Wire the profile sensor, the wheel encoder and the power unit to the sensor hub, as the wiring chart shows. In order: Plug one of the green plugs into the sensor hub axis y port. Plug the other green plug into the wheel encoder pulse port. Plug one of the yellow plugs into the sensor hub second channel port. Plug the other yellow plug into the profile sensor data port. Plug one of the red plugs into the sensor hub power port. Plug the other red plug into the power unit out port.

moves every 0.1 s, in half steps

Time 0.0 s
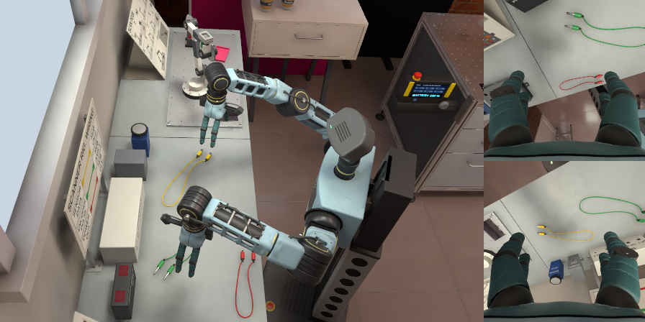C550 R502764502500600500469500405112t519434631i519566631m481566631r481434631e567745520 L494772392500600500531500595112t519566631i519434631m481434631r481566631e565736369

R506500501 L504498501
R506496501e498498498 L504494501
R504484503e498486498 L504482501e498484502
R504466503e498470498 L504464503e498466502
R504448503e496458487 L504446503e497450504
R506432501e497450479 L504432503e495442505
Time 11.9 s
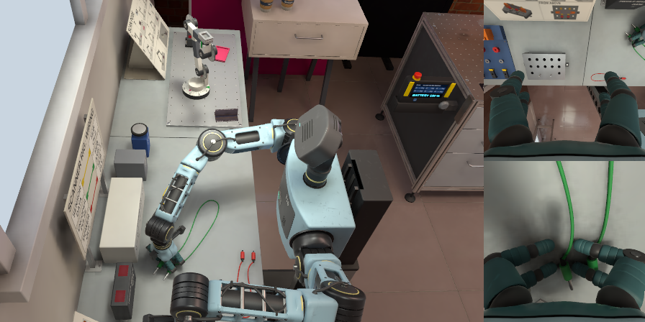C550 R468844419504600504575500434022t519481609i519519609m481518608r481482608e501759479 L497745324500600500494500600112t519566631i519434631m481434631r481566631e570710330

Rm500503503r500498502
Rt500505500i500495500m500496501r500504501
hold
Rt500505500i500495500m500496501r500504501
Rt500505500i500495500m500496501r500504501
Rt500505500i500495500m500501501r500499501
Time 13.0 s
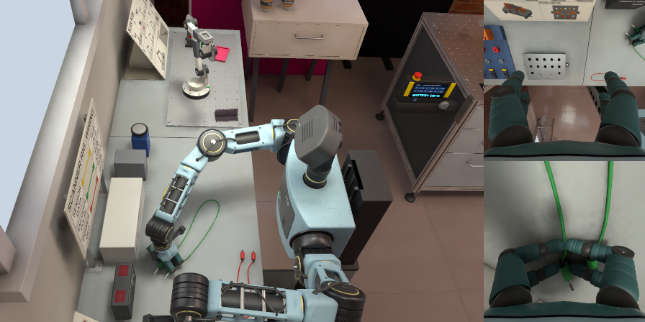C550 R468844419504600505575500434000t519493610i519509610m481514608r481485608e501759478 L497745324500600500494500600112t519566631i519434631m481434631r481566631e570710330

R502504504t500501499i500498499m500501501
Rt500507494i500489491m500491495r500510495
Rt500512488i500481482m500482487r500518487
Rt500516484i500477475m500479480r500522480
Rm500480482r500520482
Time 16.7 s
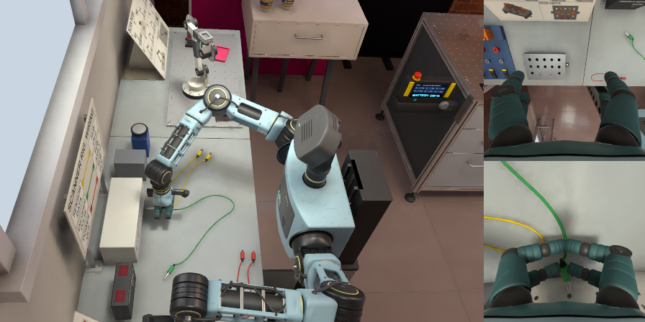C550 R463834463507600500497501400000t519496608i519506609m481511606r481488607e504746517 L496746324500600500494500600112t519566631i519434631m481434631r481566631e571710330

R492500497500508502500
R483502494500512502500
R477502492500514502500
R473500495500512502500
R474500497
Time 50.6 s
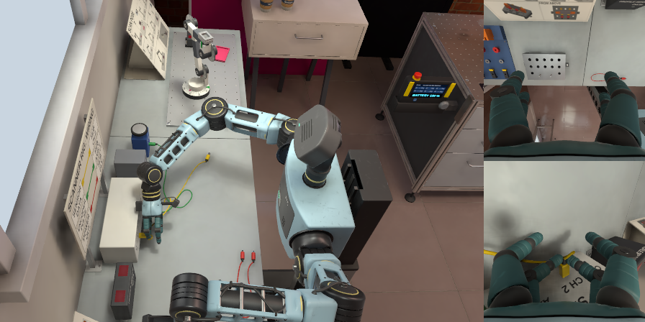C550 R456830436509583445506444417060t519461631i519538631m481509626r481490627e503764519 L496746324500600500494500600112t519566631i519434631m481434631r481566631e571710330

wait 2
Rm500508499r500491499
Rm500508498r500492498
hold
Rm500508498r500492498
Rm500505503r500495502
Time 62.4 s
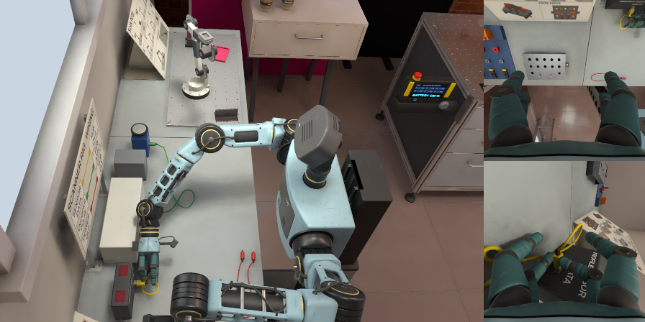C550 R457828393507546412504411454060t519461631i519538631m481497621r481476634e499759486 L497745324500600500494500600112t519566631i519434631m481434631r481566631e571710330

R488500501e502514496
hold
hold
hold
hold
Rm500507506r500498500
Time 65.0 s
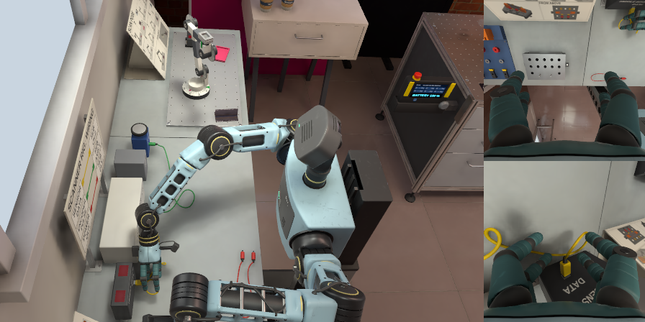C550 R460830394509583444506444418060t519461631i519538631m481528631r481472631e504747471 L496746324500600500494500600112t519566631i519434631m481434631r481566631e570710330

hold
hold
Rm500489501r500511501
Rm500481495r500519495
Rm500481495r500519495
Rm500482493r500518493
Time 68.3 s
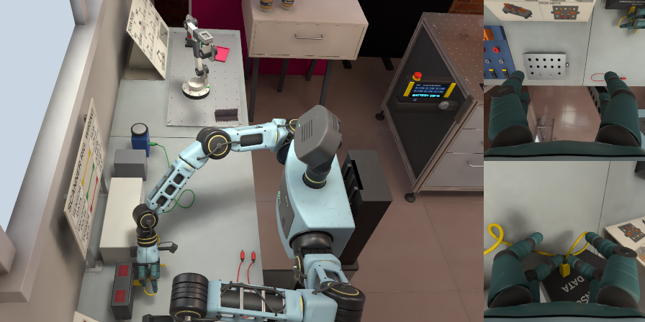C550 R459830394509583445505444417060t519461631i519538631m481509627r481491627e503750473 L496746324500600500494500600112t519566631i519434631m481434631r481566631e570710330

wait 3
Rm500502499r500498499
Rm500508498r500492498
hold
Rm500507498r500492498
Rm500506502r500494502
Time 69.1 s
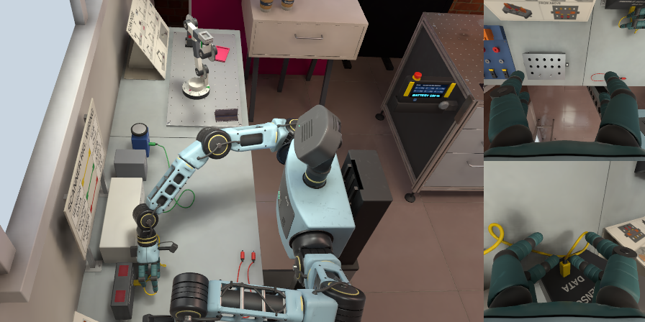C550 R459830394509583445505444417060t519461631i519538631m481517625r481483625e503750474 L496745324500600500494500600112t519566631i519434631m481434631r481566631e571710330

Rm500502503r500498503
Rm500498503r500502503
Rm500497503r500502503
Rm500499503r500500503
Rm500501503
hold
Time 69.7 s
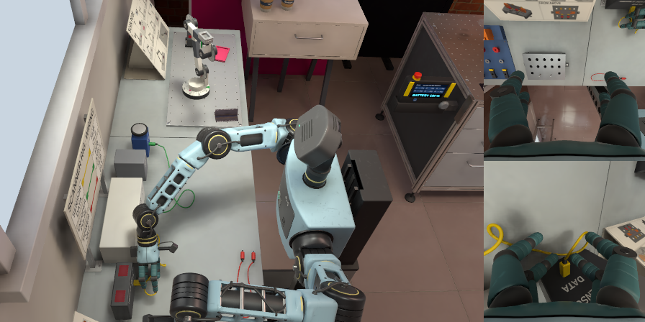C550 R459830394509583445505444417060t519461631i519538631m481518631r481482631e503750473 L496746324500600500494500600112t519566631i519434631m481434631r481566631e571710330

hold
R510480515t500503491i500493485m500513490r500487490
R523462526t500510482i500491482m500511482r500490482e496460539
R551444525t500510483i500492483m500508483e499436554
R582436514t500508488i500494489m500501488r500499488e507424552
R602438498t500507493i500493493m500496492r500504492
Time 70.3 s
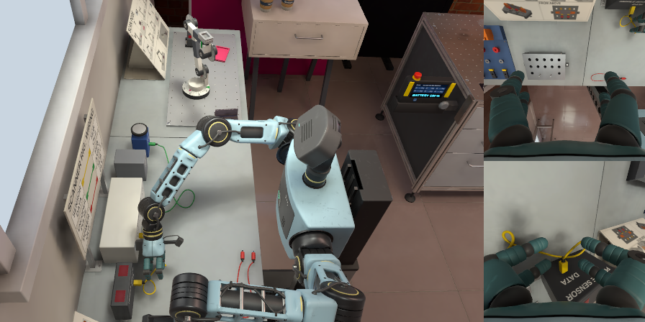C550 R465824397508583444505444417039t519473613i519528613m481527614r481473614e503741480 L496746324500600500494500600112t519566631i519434631m481434631r481566631e571710330

R605446489t500508496i500492496m500493495r500507495
R579464490t500502498i500498498m500493497r500507497
Rt500504500i500495499m500498499r500503499
R520492500t500502500i500497499m500498499r500502499
Rt500505497i500492496m500493496r500506496
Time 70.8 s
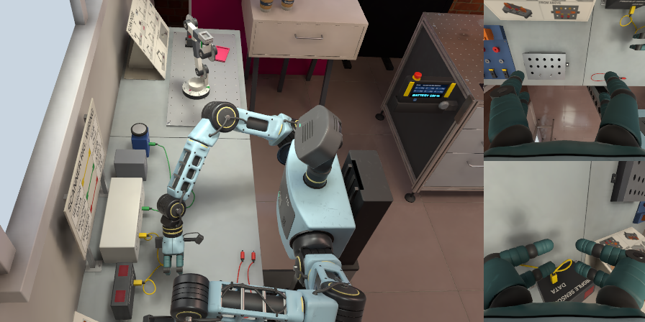C550 R479817395508583444505444417024t519480609i519521609m481521609r481479609e506731483 L497746324500600500494500600112t519566631i519434631m481434631r481566631e570710330

Rt500502499i500497499m500497499r500503499
Rt500500501i500500501m500500501r500500501
R504498498m500502502
R511496487494504497500
R522494464483512492500
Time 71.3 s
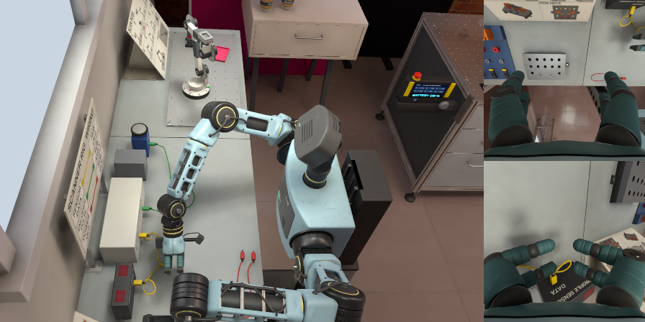C550 R479816394509582444505444418021t519481609i519518609m481519609r481481609e506731483 L497746324500600500494500600112t519566631i519434631m481434631r481566631e571710330

R536488438468526483500
R547478413455540472500e484536506
R552468400446556463500e481546508
R550462402443572454500
R544466419450588445500
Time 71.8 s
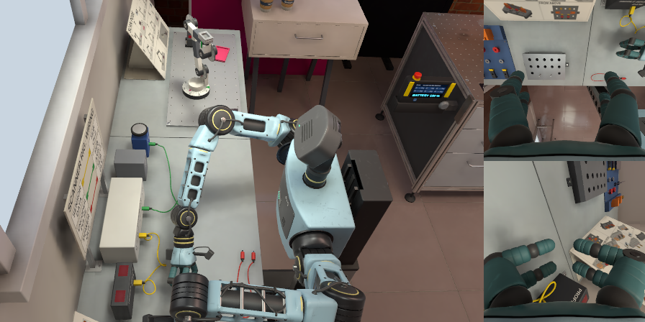C550 R487812377503562422472426439021t519481609i519519609m481519609r481481609e504737483 L496746324500600500494500600112t519566631i519434631m481434631r481566631e571710330

R537478450461602436500e476578519
R537502488479610428500e478582520
R547530531502612423500e480590522
R570556571526604421500e484590524
R597568605546592421500e488592519
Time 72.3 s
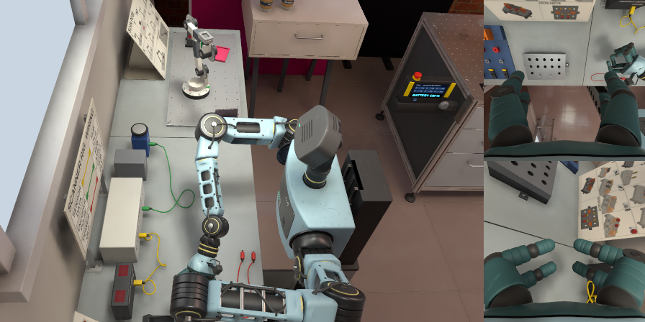C550 R493811373474555421418444487021t519481609i519519609m481519609r481481609e500752487 L496746324500600500494500600112t519566631i519434631m481434631r481566631e570710330

R624568632563574425500e495586515
R640556649571554430500e499574514
R642536654574536440500e503570512
R632516649571520449500e505560510
R612500635564508459500e507552505
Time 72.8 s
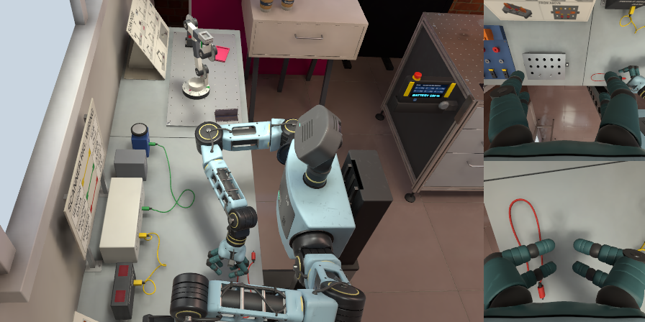C550 R517823400482591463402487515021t519481609i519519609m481519609r481481609e499767491 L497746324500600500494500600112t519566631i519434631m481434631r481566631e570710330

R588490612553502468500e505540506
R560488580540498480500e504526498
R535492549525498487500
hold
hold
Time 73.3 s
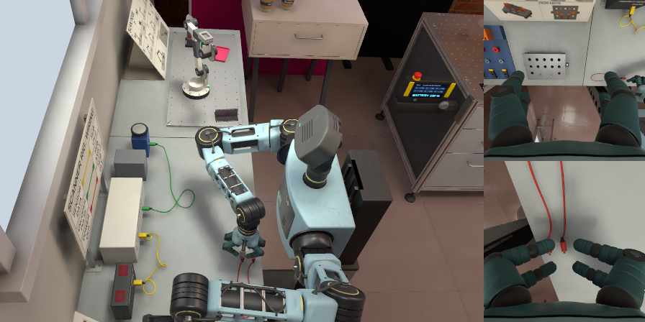C550 R531822418498600491401500514021t519481609i519519609m481519609r481481609e500772492 L497746324500600500494500600112t519566631i519434631m481434631r481566631e570710330

hold
hold
R502500504
R502510504
R504524504
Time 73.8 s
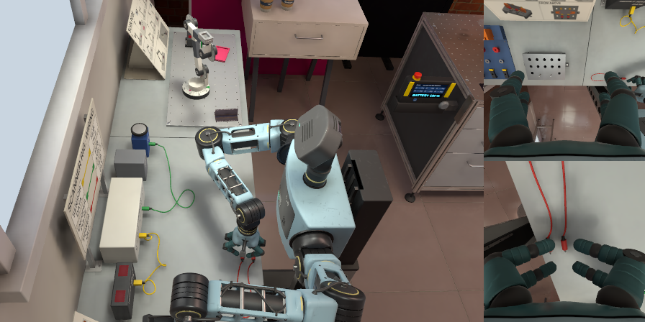C550 R532823419499600493401500514021t519481609i519519609m481519609r481481609e500772492 L496746324500600500494500600112t519566631i519434631m481434631r481566631e570710330

R504546502
R504564502500498502500
R504578502
R504582504
R504576504
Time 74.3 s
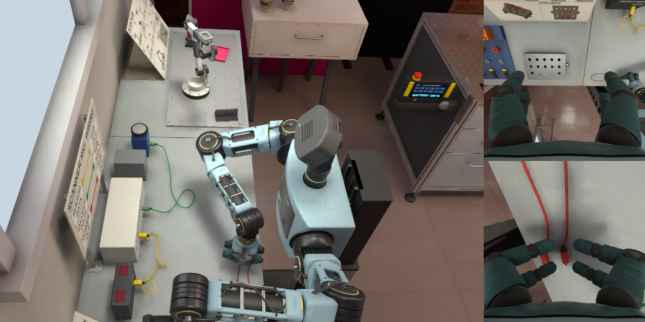C550 R532837419499600494401500513021t519481609i519519609m481519609r481481609e501778492 L496746324500600500494500600112t519566631i519434631m481434631r481566631e570710330

R504564504
R502546504
R502530502
hold
R500508502500500500500
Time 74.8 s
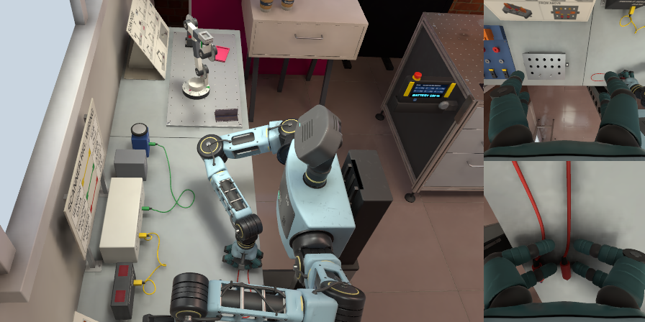C550 R532844419499600493401500513021t519481609i519519609m481519609r481482608e502782492 L497745324500600500494500600112t519566631i519434631m481434631r481566631e570710330

hold
hold
Rr500498503
hold
Rm500502502r500497504
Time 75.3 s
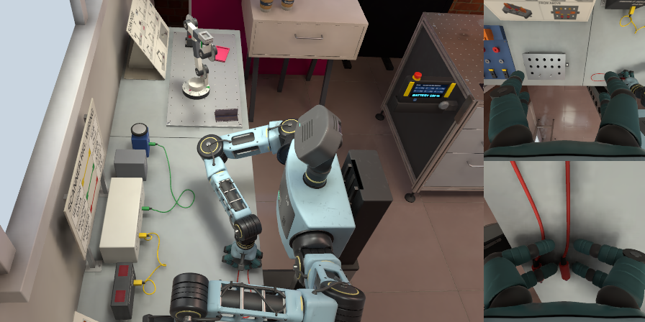C550 R532844419500600494401500513021t519481609i519519609m481518608r481483607e502782492 L496746324500600500494500600112t519566631i519434631m481434631r481566631e570710330

hold
Rr500496504
Rr500496505
Rt500505500i500495500m500496501r500503502
R502504498
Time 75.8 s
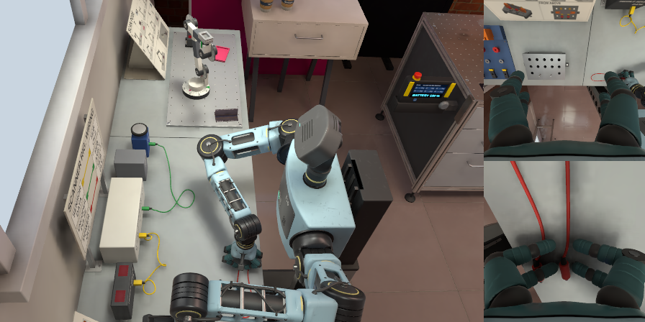C550 R532844419500600494401501513017t519484609i519517609m481517608r481484608e502782492 L496746324500600500494500600112t519566631i519434631m481434631r481566631e570710330

Rt500505500i500495500m500496501r500504501
R502504498t500505500i500495500m500496501r500504502
Rt500505500i500495500m500501501r500498502
Rt500505500i500495500
Rt500505500i500495500
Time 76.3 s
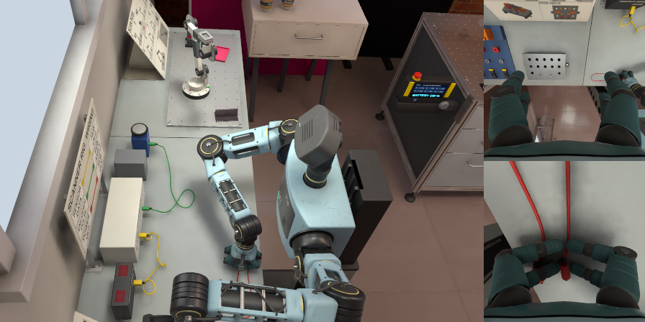C550 R532844419499600494401500513002t519491609i519510609m481514608r481486608e502782492 L497745324500600500494500600112t519566631i519434631m481434631r481566631e570710330

Rt500505500i500495500r500498501
Rt500505500i500495500
Rt500505500i500495500
Rt500505499i500495499
Ri500494499
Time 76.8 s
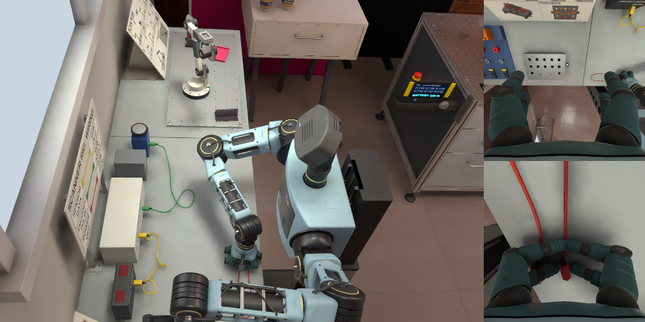C550 R532844419499600494401500513000t519496611i519507610m481515608r481486608e502782492 L497745324500600500494500600112t519566631i519434631m481434631r481566631e570710330

hold
hold
Rt500505496i500494495m500496498r500504498
Rt500511490i500485487m500487491r500513491
Rt500515484i500479478m500480483r500520483
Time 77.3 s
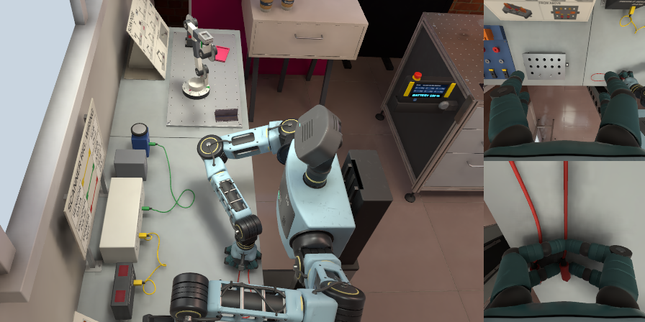C550 R532844419499600493401500513000t519496610i519507609m481512607r481488607e502782492 L496746324500600500494500600112t519566631i519434631m481434631r481566631e570710330

Rt500516483i500478475m500480481r500520481
Ri500478476m500481482r500519482
Ri500478477r500518483
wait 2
R502500502
R502494502
R500482504500498500500
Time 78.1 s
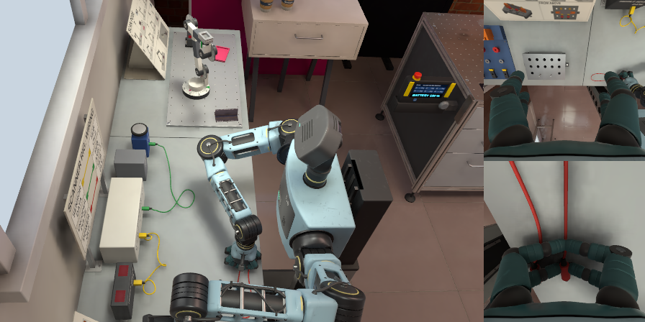C550 R532844419499600494401500513000t519496610i519506609m481512607r481489607e502782492 L496746324500600500494500600112t519566631i519434631m481434631r481566631e570710330

R497468508500494500500
R478454522500482502500
R460448538500466502500
R436444559500450504500e490442575
R417446575500436504500
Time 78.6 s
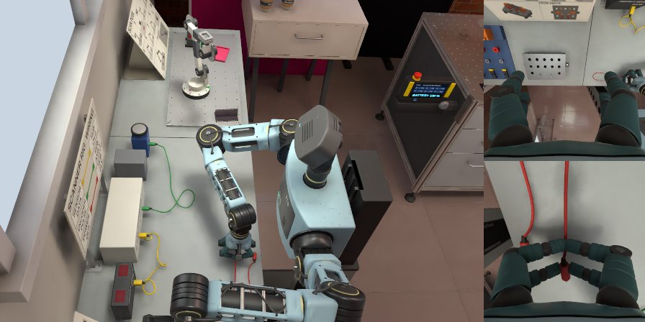C550 R525835425499600493400498494000t519496610i519506609m481512607r481489607e501776499 L497746324500600500494500600112t519566631i519434631m481434631r481566631e570710330

R406454584501428506500
R401466590501424506500
R397480593501424506500
R393490597501424506500
R393496599499424506500
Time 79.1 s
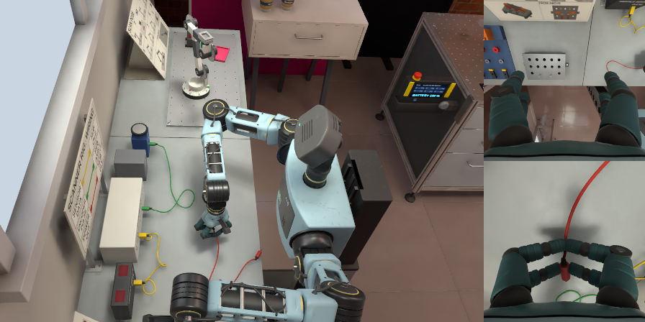C550 R505830442499600492416495446000t519496610i519506609m481512607r481489607e504767521 L496745324500600500494500600112t519566631i519434631m481434631r481566631e570710330

R392498601499424506500
R392500601497422506500
R390500602497422506500e541484564
R388504604497422506500
R388506604497424506500
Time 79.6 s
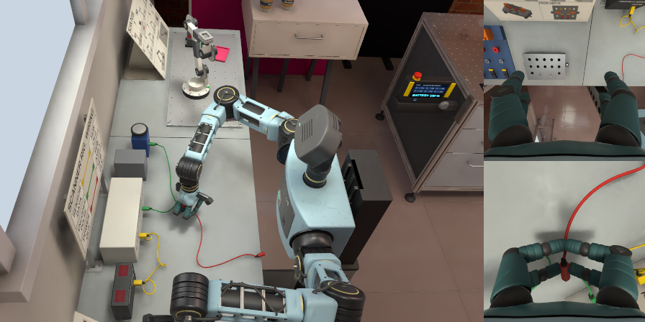C550 R482830462501599489455491411000t519496610i519506609m481512607r481489606e512764536 L497745324500600500494500600112t519566631i519434631m481434631r481566631e570710330

R388512602496426504500
R391518593496430504500
R399522573498444504500
R411524549498460504500
R432518527
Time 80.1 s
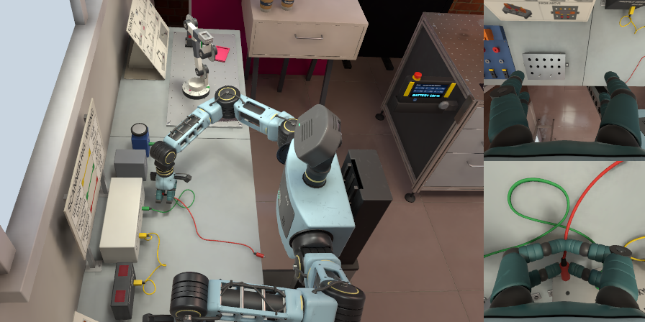C550 R461834477504599487494487401000t519496610i519506609m481512607r481489606e514766537 L496745325500600500494500600112t519566631i519434631m481434631r481566631e571710330

R453510511
R476504502
hold
hold
hold
R502500500
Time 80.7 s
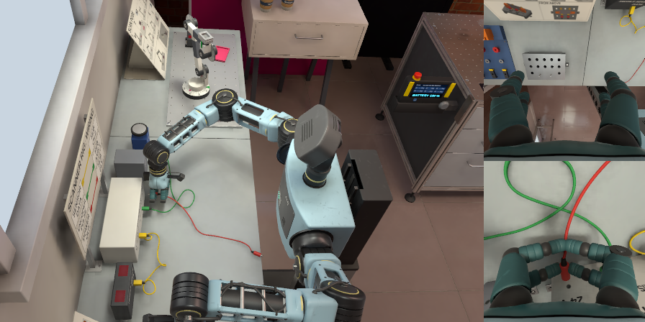C550 R457835478503599488496488401000t519496610i519506609m481512607r481489606e512767535 L496745324500600500494500600112t519566631i519434631m481434631r481566631e571710330

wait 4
R502500500
hold
hold
R498500500500498500500
R494498499
R488498497502498498500
R482498498
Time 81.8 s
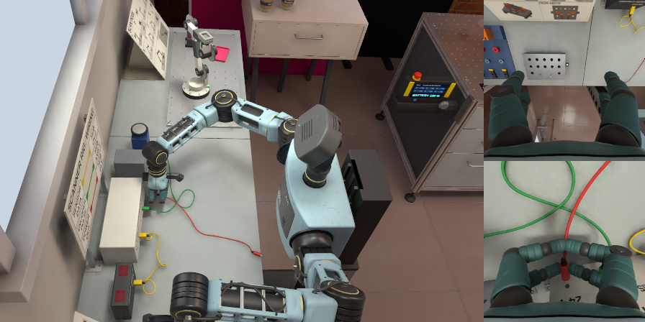C550 R456835477504599488497488401000t519497610i519506609m481512607r481489606e511767533 L496745324500600500494500600112t519566631i519434631m481434631r481566631e571710330

R478498498
R476500498
R476500498e486496477
R478500500
R480498500
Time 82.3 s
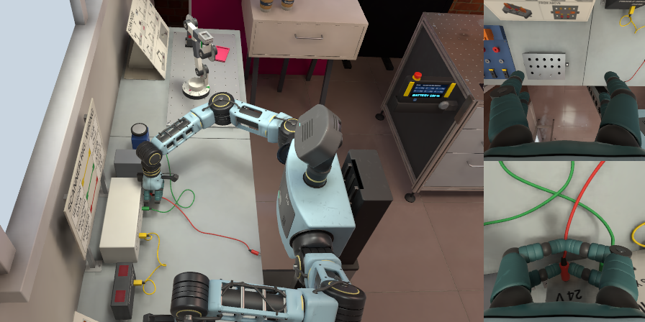C550 R452835477505599488497489401000t519497610i519506609m481512607r481489606e508767529 L497745325500600500494500600112t519566631i519434631m481434631r481566631e571710330

R480498500
hold
R486500499
hold
hold
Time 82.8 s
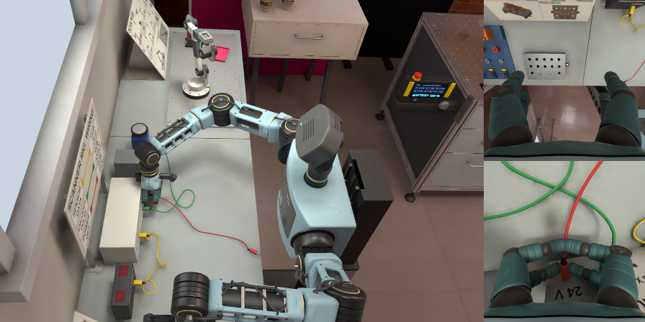C550 R450835477505599489497489401000t519497610i519506609m481511607r481489607e508767528 L497745325500600500494500600112t519566631i519434631m481434631r481566631e570710330

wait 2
R496498500
R498498500
R502498500
R506498499
hold
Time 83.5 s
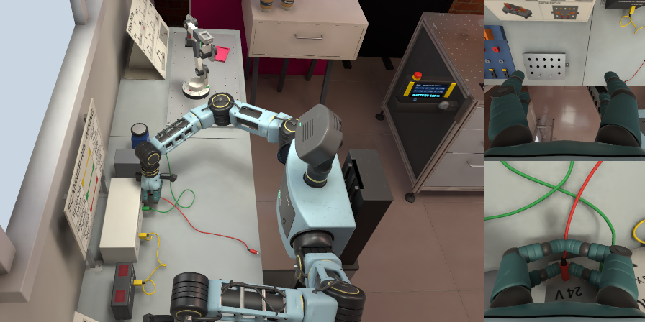C550 R450835477504599488497489401000t519497610i519506609m481511607r481489607e508767529 L496745325500600500494500600112t519566631i519434631m481434631r481566631e570710330

hold
hold
R504498500
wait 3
Rt500513486i500481480m500483485r500517485
Rt500503493i500491490m500491493r500508493
Rt500489498i500507498m500503500r500497500
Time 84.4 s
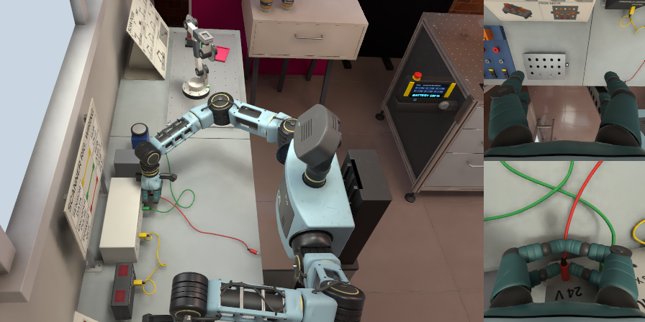C550 R451835477505599488497489401000t519496609i519506608m481512607r481488607e508767529 L496745325500600500494500600112t519566631i519434631m481434631r481566631e571710330

Rt500487500i500513501m500507502r500493503
Rt500487502m500508502r500492503
Rr500493503
Rm500503501r500497501
Rt500499500
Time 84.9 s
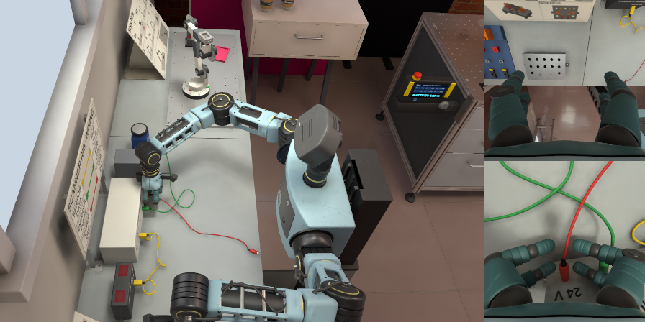C550 R451835477505599488497489401021t519481609i519519609m481520609r481480610e508767529 L497745324500600500494500600112t519566631i519434631m481434631r481566631e571710330

Rm500499500r500501499
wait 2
R506486503
R515474505500498500500
R534460501500486500500
R556454494502470500500
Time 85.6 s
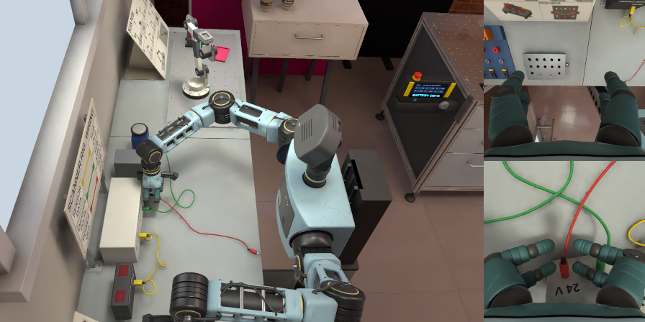C550 R452832477505599489499489401022t519481609i519519609m481519609r481481609e509765531 L496746324500600500494500600112t519566631i519434631m481434631r481566631e571710330

R586464479502442500500
R611478465504418500500e514486523
R628490453506398499500e507488511
R635496446506386499500e500494500
R635498444506382499500e493492491
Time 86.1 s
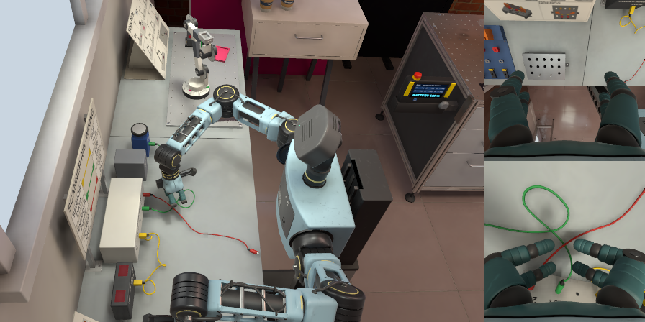C550 R473827470508600495549492413022t519481609i519519609m481519609r481481609e512763535 L496745324500600500494500600112t519566631i519434631m481434631r481566631e570710330

R635500440504380500500
R632500438504380502500
R632500434504378502500
R632500432504378502500
R629500429502378502500
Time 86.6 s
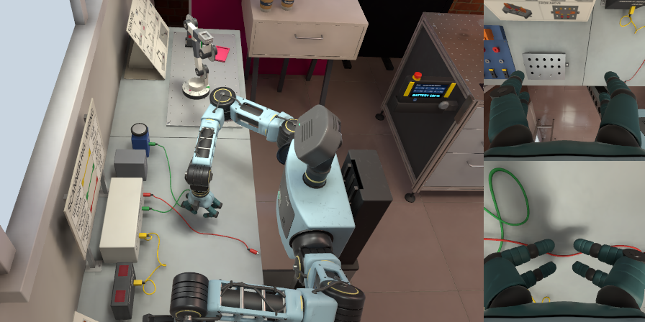C550 R498827458506600505597496477022t519481609i519519609m481519609r481481609e508762530 L496745324500600500494500600112t519566631i519434631m481434631r481566631e570710330

R629500427500380504500e460496420
R629502423500380504500
R629506421498382504500
R629510421498384502500
R615520426496396502500
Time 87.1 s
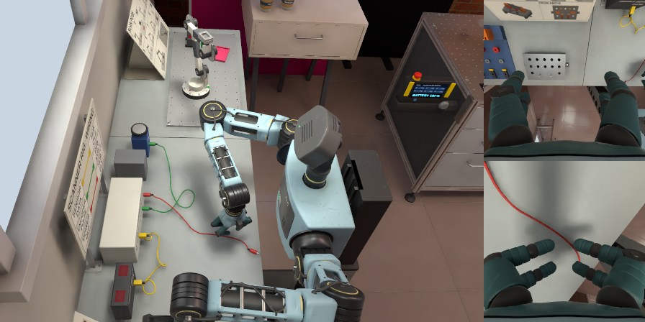C550 R523828443497600507583498556022t519481609i519519609m481519609r481481609e500762510 L496746324500600500494500600112t519566631i519434631m481434631r481566631e570711330

R598528438496412502500
R568532457496440500500
R542532476498466500500
R519522490
R508512499
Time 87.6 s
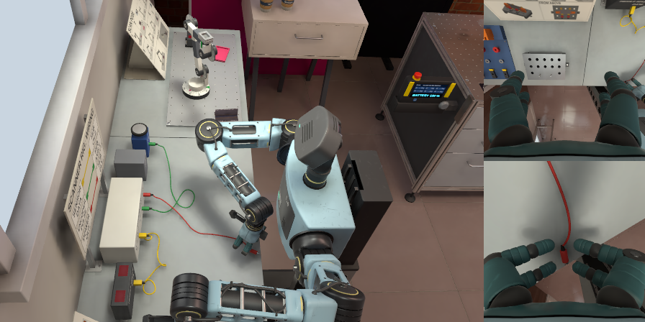C550 R536834434494600505554500584022t519481609i519519609m481519609r481481609e499766494 L497746324500600500494500600112t519566631i519434631m481434631r481566631e570711330

R502504502498498500500
hold
hold
R502500502
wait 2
R502508502500502500500
